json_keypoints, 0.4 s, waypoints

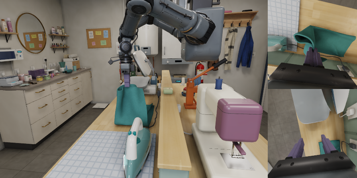R 505 -222 304, 0 -26 -97, -100 0 0, 60. L 410 207 241, 0 3 -100, 0 -100 -3, 5. Base. Camera 210 1111 452, 17 -95 -25, -99 -17 -3
{"right": {"points": [505.1, -191.4, 420.3, 545.6, -222.3, 304.4, 465.2, -222.3, 304.2]}, "left": {"points": [410.1, 203.6, 361.2, 409.9, 194.2, 240.9, 409.8, 219.3, 241.5]}, "base": [0.0, 0.0, 0.000]}

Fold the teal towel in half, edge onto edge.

{"right": {"points": [505.1, -191.7, 420.4, 545.7, -222.5, 304.5, 465.3, -222.5, 304.2]}, "left": {"points": [411.7, 132.4, 321.5, 411.1, 122.2, 201.5, 411.0, 142.2, 201.5]}, "base": [0.0, 0.2, 0.000]}
